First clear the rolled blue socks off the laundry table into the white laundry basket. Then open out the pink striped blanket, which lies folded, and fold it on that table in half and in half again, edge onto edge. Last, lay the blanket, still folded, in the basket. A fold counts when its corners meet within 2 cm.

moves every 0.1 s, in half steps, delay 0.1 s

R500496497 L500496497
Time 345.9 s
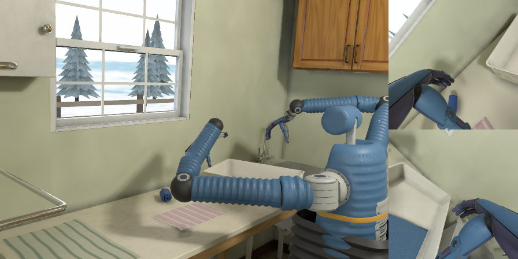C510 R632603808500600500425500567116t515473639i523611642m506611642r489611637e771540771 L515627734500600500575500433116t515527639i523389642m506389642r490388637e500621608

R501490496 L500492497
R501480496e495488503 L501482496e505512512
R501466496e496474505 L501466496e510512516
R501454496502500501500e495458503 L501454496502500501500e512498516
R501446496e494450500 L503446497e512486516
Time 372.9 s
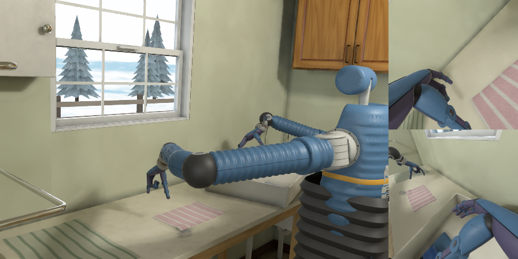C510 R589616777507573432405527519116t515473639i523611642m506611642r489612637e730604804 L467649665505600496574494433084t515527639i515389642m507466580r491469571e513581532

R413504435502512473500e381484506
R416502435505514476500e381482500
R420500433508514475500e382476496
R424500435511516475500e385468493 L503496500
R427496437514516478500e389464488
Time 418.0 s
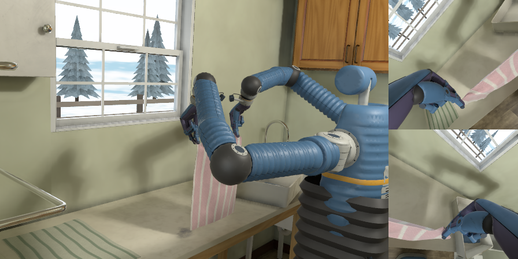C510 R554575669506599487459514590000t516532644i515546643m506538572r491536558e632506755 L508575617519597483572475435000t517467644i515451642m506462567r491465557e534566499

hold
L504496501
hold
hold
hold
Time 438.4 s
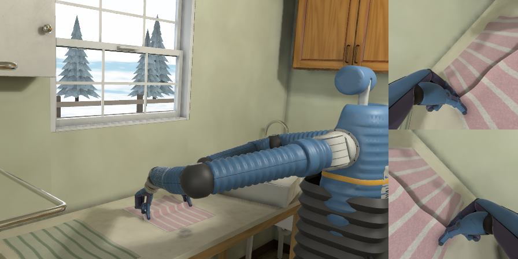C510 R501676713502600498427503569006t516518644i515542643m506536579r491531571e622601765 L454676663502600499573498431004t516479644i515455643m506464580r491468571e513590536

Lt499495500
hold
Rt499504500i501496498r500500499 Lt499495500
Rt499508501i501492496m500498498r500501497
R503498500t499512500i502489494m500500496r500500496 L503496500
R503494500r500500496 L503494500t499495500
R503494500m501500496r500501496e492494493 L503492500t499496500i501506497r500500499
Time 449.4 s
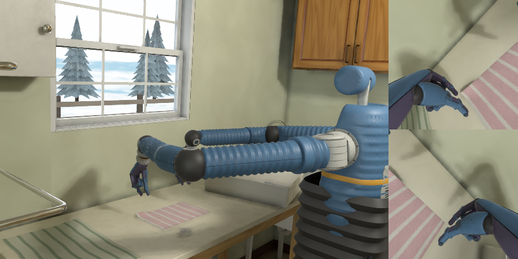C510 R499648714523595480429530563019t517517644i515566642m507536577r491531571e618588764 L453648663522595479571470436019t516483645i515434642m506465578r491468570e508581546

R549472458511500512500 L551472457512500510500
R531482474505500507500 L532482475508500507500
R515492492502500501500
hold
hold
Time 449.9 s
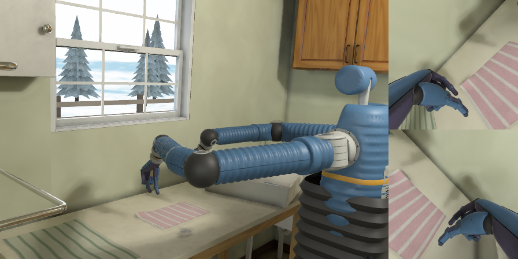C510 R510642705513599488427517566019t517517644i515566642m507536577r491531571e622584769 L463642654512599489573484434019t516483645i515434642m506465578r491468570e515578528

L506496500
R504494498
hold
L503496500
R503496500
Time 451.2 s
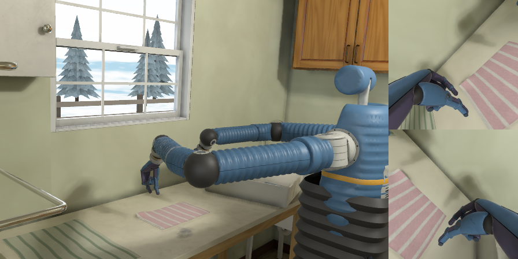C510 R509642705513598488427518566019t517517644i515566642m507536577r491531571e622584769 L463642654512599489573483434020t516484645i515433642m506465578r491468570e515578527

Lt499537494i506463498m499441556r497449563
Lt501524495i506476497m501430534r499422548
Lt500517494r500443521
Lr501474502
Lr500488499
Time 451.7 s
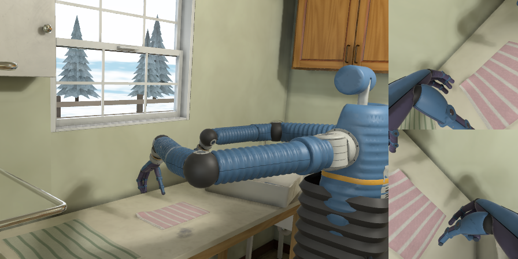C510 R509642705513598488427518566019t517517644i515566642m507536577r491531571e622584769 L463642654512599489573483434116t515523640i522390642m506394643r489401639e515578527

hold
R506496500 Lt500491503i500501500m500501500r500502499
R524498500500494503500 L506498502500506500500t500482503i500505500m500505500r500511500
R546500502502486504500 L509500508503514500500i500508500m500508500r500511500
R573500505503478508500e549502545 L512502513503522500500i500510500m500511500r500509500
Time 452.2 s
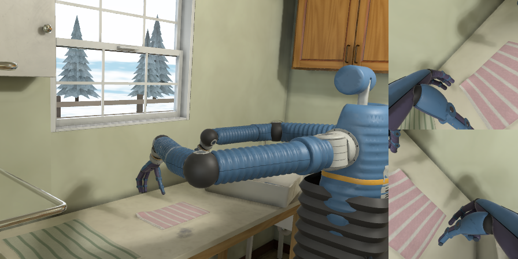C510 R511642705513599489426517564019t517517644i515566642m507536577r491531571e623584770 L463642654512599489572483433114t515520641i523391642m506391642r489397637e515578528

R593500506502474510500e565502556 L517504514504530501500i500510500m500511500r500505500
R607502505502470510500e577506561 L520506517504534501500i500511500m500511500r500505500
R610506505503466508500e581508559 L520508517504536501500t500497499i500499500m500498500r500499500
R610504505503466508500 L518510519506536500500t500494499i500499500m500497500r500499500e495508512
R608504506502468510500 L517510517506536500500t500501499i500502500m500503500r500502500e495506512
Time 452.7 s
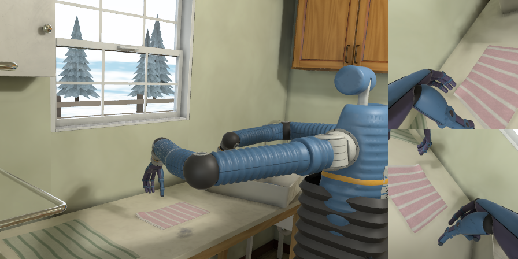C510 R534644706506600494411508544019t517517644i515566642m507536577r491531571e642585786 L467645658509599489552486415087t515507642i523406642m506406642r489406638e515580528

R610502505502468510500 L517508517506536500500t500502502i500503500m500503500r500503500e494502513
R611508506502466510500 L518512516504536501500t500500498i500504500m500503500
R611506506502466510500 L518508516504536501500t500503500i500501500m500501500
R608502506502468510500 L518506519506536500500t500502496i500503500m500503500
R598502506503470508500 L517508517506536500500t500501501i500501500m500501500
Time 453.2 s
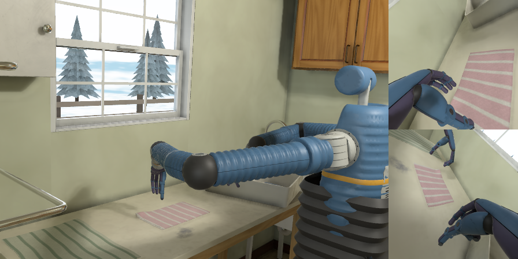C510 R562645708497600498401498516019t517517644i515566642m507536577r491531571e668587799 L471648662505599491521490403085t515506644i523407642m506406642r489408638e514581530

R585504505502474507500e585496524 L517510517503536500500t500492502i500503500m500501500
R561504503502482504500e562498517 L518510516503536500500t500499499i500501500m500501500
R538500501500488503500e537498509 L517510517506536500500t500501499i500501500
R518498500e517500504 L517510517506536500500t500497500i500503500m500502500
R507498501500498500500 L518510519504536501500t500500499i500499500m500500499
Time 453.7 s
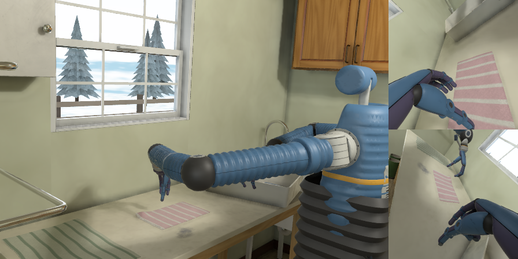C510 R580647709491600500400491495019t517517644i515566642m507536577r491531571e688587805 L475651667502600494488494401085t515509643i523409642m506408642r489408638e512584535

L517506517504534501500t500501497
R504498501 L517508514503536500500t500503497
L517508514503536500500m500500501
L515508513504536501500m500500501
L514508512506536500500
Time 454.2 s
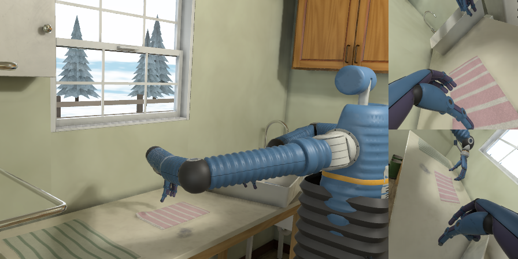C510 R581647709491600500401491494019t517517644i515566642m507536577r491531571e690587805 L478655672500600497456498410085t515508641i523409642m506408642r489408638e510588541

L512510510504534501500e491510532
L515518513503526500500
L520524520500518500500
L523538522500508500500
L521546521
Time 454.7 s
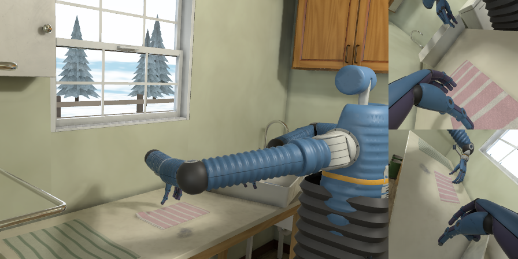C510 R581647709491600500401491494019t517517644i515566642m507536577r491531571e689587805 L482660676500600501434500425085t515508641i523409642m506408642r489408638e508592548

L520546517
L515538513
L508522507
hold
hold
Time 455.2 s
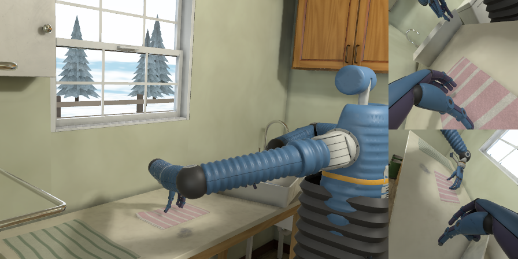C510 R581647709491600500401491494019t517517644i515566642m507536577r491531571e689587805 L485671680500600501433500426085t515508641i523409642m506408642r489408638e508597552

hold
hold
hold
R500500503
hold
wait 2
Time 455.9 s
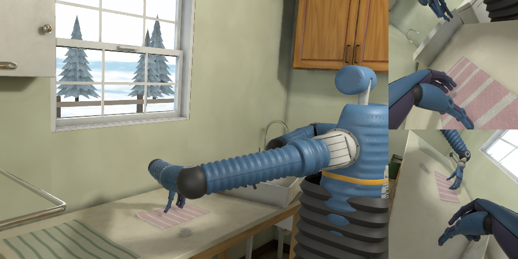C510 R581647710492600500401491495019t517517644i515566642m507536577r491531571e689587805 L485671680500600501433501425085t515508641i523409642m506408642r489408638e508597552

L506510500
L507524498e498508511
L506526500
L503516500
L503506500
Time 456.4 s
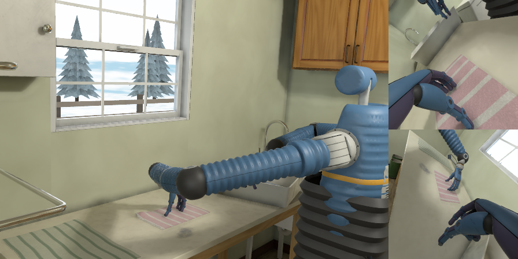C510 R581647710491600500401491494019t517517644i515566642m507536577r491531571e689587805 L486676680500600501433501425085t515509641i523409642m506408642r489408638e508598552

hold
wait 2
R503498500 Lt500497500i500503500m500504500r500503500
Lt500495501i500505500m500505500r500505500
Lr500505500
Lt500494501i500505500m500505500r500505500
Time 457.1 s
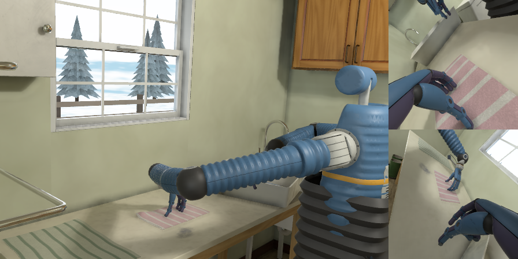C510 R581647710491600500401491494019t517517644i515566642m507536577r491531571e689587805 L486676680500600501433501426081t515507641i523411642m506411642r489411638e508598552

L503502500497500503500i500505500m500505500r500505500
Lt500495501i500505500m500505500r500505500
Lt500495501i500505500m500505500r500505500
L503502500t500495501i500505500m500505500r500505500
L503500500497500500500i500505500m500505500r500505500
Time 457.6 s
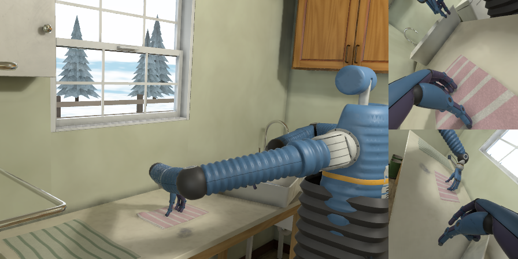C510 R581647710491600500401491494019t517517644i515566642m507536577r491531571e689587805 L486676680499600500433500425071t515502642i523416642m506417642r489419638e508598553

L504500501t500495501i500505500m500505500r500505500
L504500501499500502500t500495501i500505500m500505500r500505500
Lt500495501i500505500m500505500r500505500
L506500500t500495501i500505500m500505500r500505500
Lt500495501i500504500m500505500r500505500
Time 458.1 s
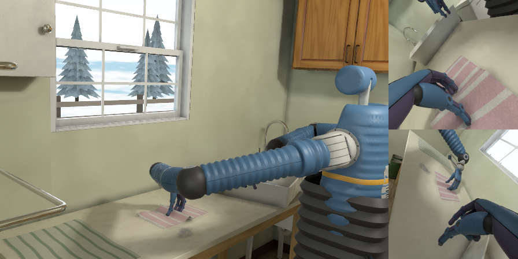C510 R581647710491600500401491494019t517517644i515566642m507536577r491531571e689587805 L486676680499600500433499425060t515498643i523422642m506424642r490427638e508598553

L504500501i500504500m500505500r500505500
L504500501t501495500i500504500m500505500r500505500
L506498502501500498500i500504500m500505500r500505500
L506498502t500495500i500504500m500505500r500505500
L506500502t500495500i500504500m500505500r500505500
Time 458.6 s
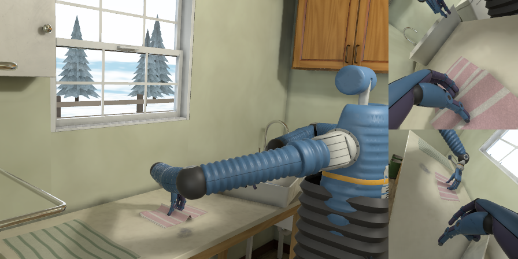C510 R581647710491600500401491494019t517517644i515566642m507536577r491531571e689587805 L487676681499600500433499425047t515492644i523428642m506432642r490435638e508598553

L507500504t500495500i500504500m500505500r500505500
L507500504501500498500t500495500i500504500m500505500r500505500
L507500504t500495500i500504500m500505500r500505500
L506500502t500495500i500504500m500505500r500505500
L506500502t500495500i500504500m500505500r500505500
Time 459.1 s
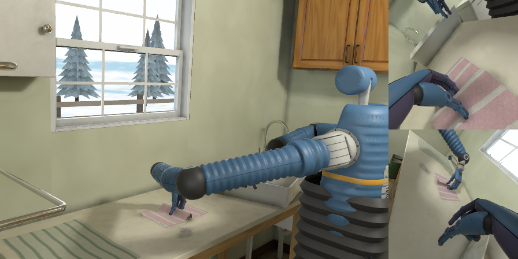C510 R581647710491600500401491494019t517517644i515566642m507536577r491531571e689587805 L487675682500600500433500425035t515487644i523435642m506440642r490442638e508598554

L507500504t500495500i500504500m500505500r500505500
L507500504501500498500t500495500i500504500m500505500r500505500
L506500502504500498500t500495500i500504500m500505500r500505500
L504500501t500495500i500504500m500505500r500505500
L504500501503500497500t500495500i500504500m500505500r500506500
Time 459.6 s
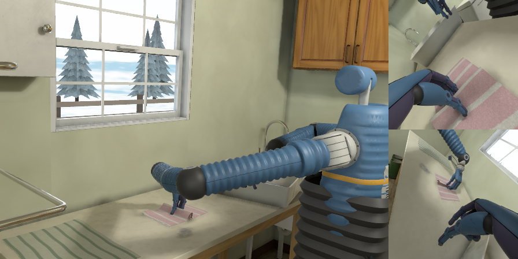C510 R581647710491600500401491494019t517517644i515566642m507536577r491531571e689587805 L488675683500600501433501425023t514482644i523441642m506447642r490450638e508599554

L504500501t500495500i500504500m500505500r500506500
Lt501500500i500504500m500505500r500506500
Li500504500m500506499
Li500504500m500506499
Li500504500m500506499r500501499
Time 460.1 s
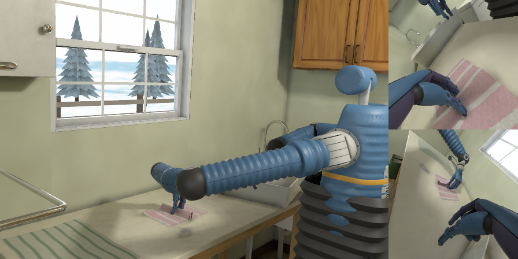C510 R581647710491600500401491494019t517517644i515566642m507536577r491531571e689587805 L488675683501600502433502425017t514482644i523447642m506453643r489458638e508599554

Li500504500m500501499
Lt500499500i500504500
L501500498500500500500i500505500
Li500505500
Li500506500
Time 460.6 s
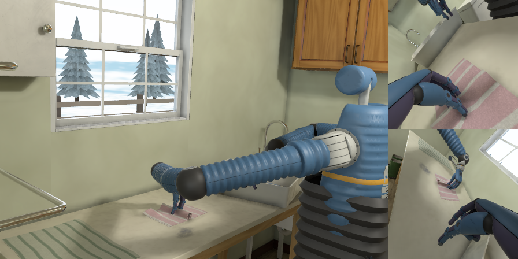C510 R581647709491600500401491494019t517517644i515566642m507536577r491531571e689587805 L488675683501600502433502426015t514482644i523452643m506453642r489458637e508599554

hold
Lt501493500i498504497m500502499
Lt501486501i497507496m500504499
Lt501480500i497510494m499506497
Lt501479500i498511495
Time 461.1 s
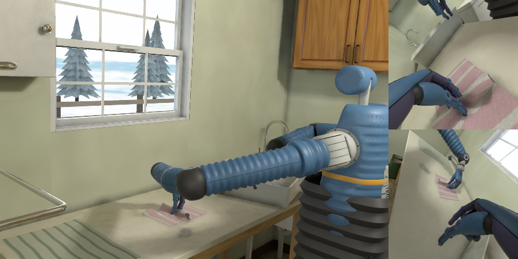C510 R581647709491600500401491494019t517517644i515566642m507536577r491531571e689587805 L488675683501600502433502426012t514481644i523454642m506455642r489458637e508599554

L503498500
L503496500t502480500i497511495m500506498
hold
L501496498t502480500m500506498
Li496511495m500507497
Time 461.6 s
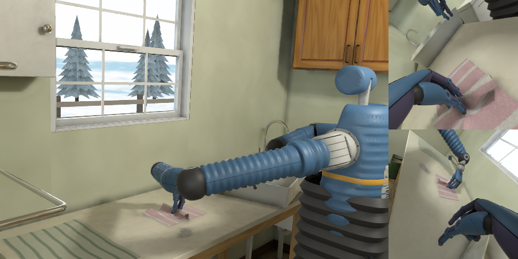C510 R581647710491600500401491494019t517517644i515566642m507536577r491531571e689587805 L488675683501600502433502426008t514478645i524455642m506455642r489458637e508599554

L503496497
L504494498
L503492500
L501488498i497511495
L501482498
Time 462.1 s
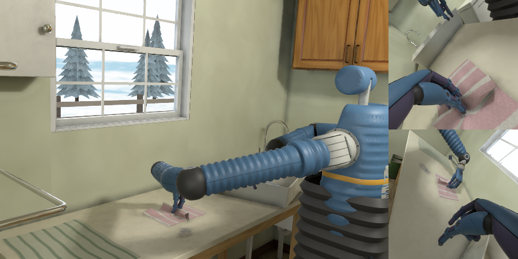C510 R581647710491600500401491494019t517517644i515566642m507536577r491531571e689587805 L489674683501600502433502426006t514477645i523456642m506456642r489458637e508599554

L503476500t502481499
L503468500
L503466500i498510495e496486505
L503466500t502482499m499506497
L503474500i497511495
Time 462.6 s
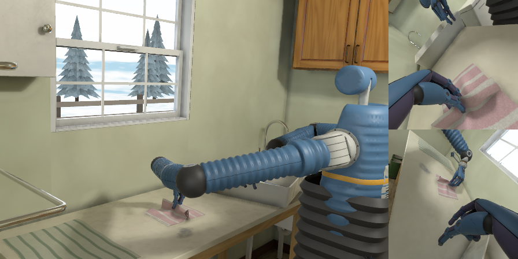C510 R581647710491600500401491494019t517517644i515566642m507536577r491531571e689587805 L488667683501600502433502426003t514475645i523458642m506457642r489458637e508596553

L503486500t502481499
hold
hold
hold
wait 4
L503472500499500502500
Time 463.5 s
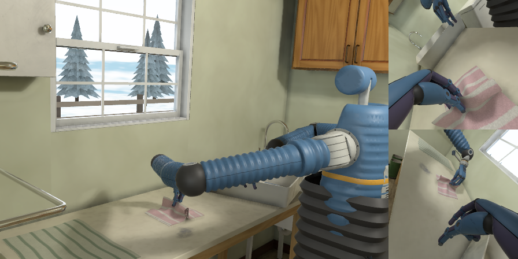C510 R581647710491600500401491494019t517517644i515566642m507536577r491531571e689587805 L488665683501600502433503426002t514475645i523458642m505457641r489458637e508595552

L501446498497498503500
L500428497496498505500
L498426496
L494428492497498503500e497474497
L492432488e497472497
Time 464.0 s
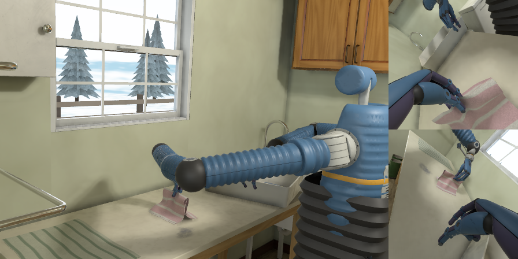C510 R581647710491600500401491494019t517517644i515566642m507536577r491531571e689587805 L488651682499600500434499425002t514475645i523458642m505457641r489458637e507591551

L489436482e498476496
L487438481
L486444483
L489454485498500499500
L495472490
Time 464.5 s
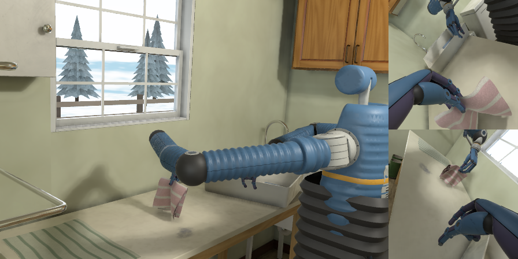C510 R581647709491600500401491494019t517517644i515566642m507536577r491531571e689587805 L484636677498600500435499424002t514475645i523458642m505457641r489458637e508584548

hold
hold
hold
hold
hold
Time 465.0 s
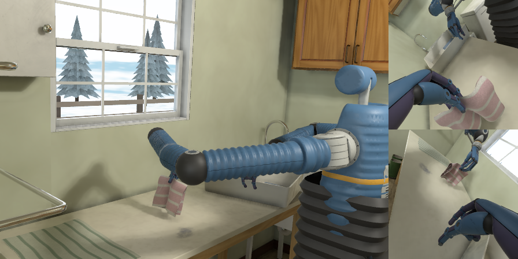C510 R581647710491600500401491494019t517517644i515566642m507536577r491531571e689587805 L483635676499600499435499424002t514475645i523458642m505457641r489458637e508583547

hold
hold
hold
hold
L515508513496502505500
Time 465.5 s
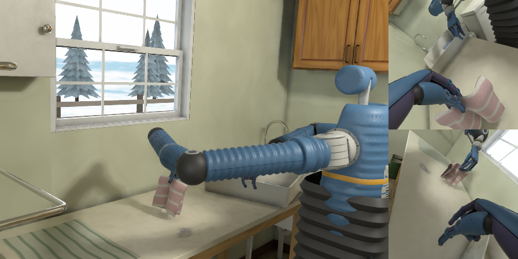C510 R581647710491600500401491494019t517517644i515566642m507536577r491531571e689587805 L483635676499600499435499424002t514475645i523458642m505457641r489458637e508583547

L529522528492502509500
L538530536489502509500
L540530537488502511500e489504543
L540530537487502512500e488498548
L541528538488500514500
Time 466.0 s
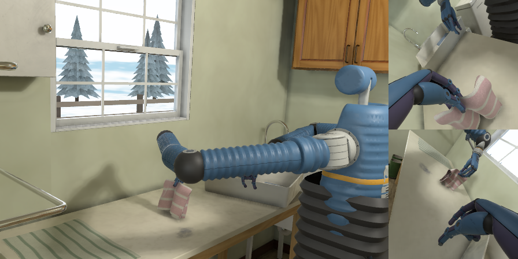C510 R581647710491600499401491494019t517517644i515566642m507536577r491531571e689587805 L490642683491599491434487426002t514475645i523458642m505457641r489458637e506584554

L541530538487500512500m500507498
L540530537487500512500
L540532537485500514500
L541534535485500514500
L538532536487500512500
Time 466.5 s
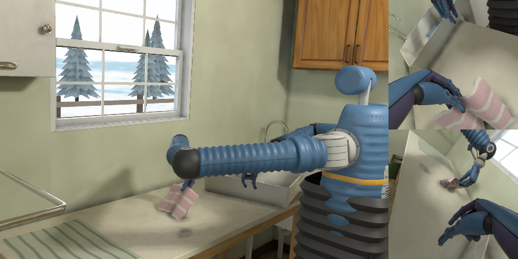C510 R581647710491600500401491494019t517517644i515566642m507536577r491531571e689587805 L499651693480596478436470429002t514475645i523458642m505458642r489458637e503585567

L535532533487500512500e495502564
L532528530488500514500
L529524525491500511500
L519514514495500506500
hold
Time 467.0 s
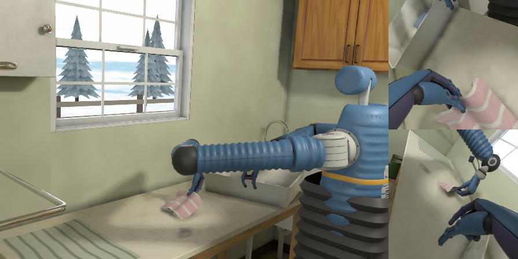C510 R581647710491600499401491494019t517517644i515566642m507536577r491531571e689587805 L506659700471590468440457433002t514475645i523458642m505458642r489458637e502586581

hold
hold
hold
hold
L503498500
hold
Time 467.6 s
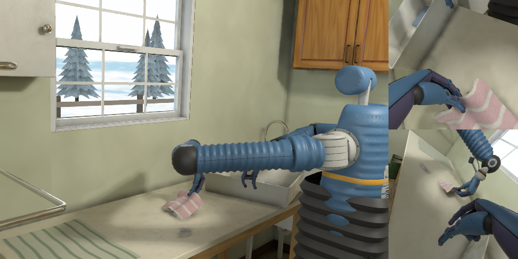C510 R581647710491600500401491495019t517517644i515566642m507536577r491531571e689587805 L506659700470590468440456433002t514475645i523458642m505458642r489458637e502586583

hold
hold
L514510512493500505500
L526526525488500511500
L534534534485500514500
L534534534485500514500
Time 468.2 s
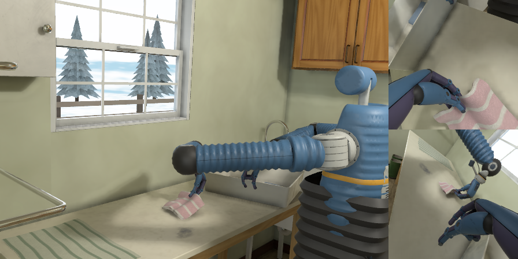C510 R581647709491600500401491495019t517517644i515566642m507536577r491531571e689587805 L509662702468588464442452435002t514475645i523458642m505458642r489458637e502587588

L533530532487500512500
L530530529491500511500e507506565
L527526526492500509500
L524524524493500508500
L524520524495500506500
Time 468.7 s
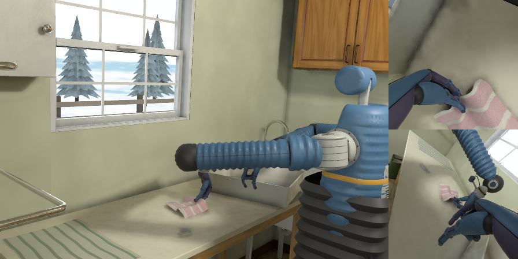C510 R581647710491600499401491494019t517517644i515566642m507536577r491531571e689587805 L515671710459579455447439441002t514475645i523458642m505458642r489458637e504589604

L520516520
L514506512499502502500
hold
L503496500500500500500
hold
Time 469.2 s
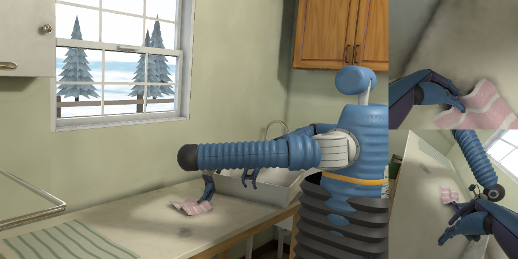C510 R581647710491600499401491494019t517517644i515566642m507536577r491531571e689587805 L519675714457577453449436443002t514475645i523458642m505458642r489458637e505591612

hold
hold
hold
L501498496
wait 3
L497492495t502484499i498507496m500503497r500497500
L494488492t501496501i500493500m501490500r499486501
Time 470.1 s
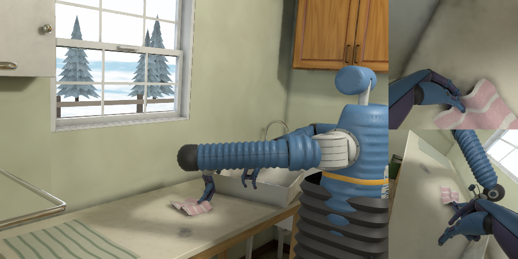C510 R581647710491600499401491494019t517517644i515566642m507536577r491531571e689587805 L519675714457577453449436443002t514475645i523458642m505458642r489458637e505591611

L494486489t501509500i501481500m501476500r500480501
L495488490t501515499i500477500r500478500
L494488492t500517499i500479500m500480500
L495490493t500508499i499487500m500486501r500489499
L497492495m500486501
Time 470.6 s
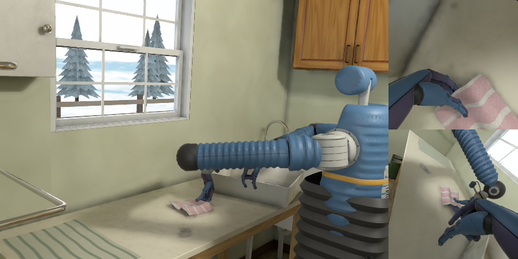C510 R581647710491600499401491494019t517517644i515566642m507536577r491531571e689587805 L517672712457577453449436443035t515486644i524435642m506438641r489434638e504589609

L498494496m500488501
L498494496
L500494494t500501500m500492501
hold
L501494498m500496501
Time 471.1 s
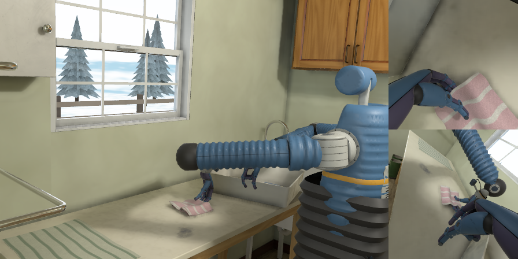C510 R581647710491600499401491494019t517517644i515566642m507536577r491531571e689587805 L516671711457577453449436442046t515488644i523429642m506425641r489428637e504589607

L511494509m500498501
L523494522m500500501
L529494531m500502501
L528488529m500504500e508498539
L524472524501500498500m500505499e505490525
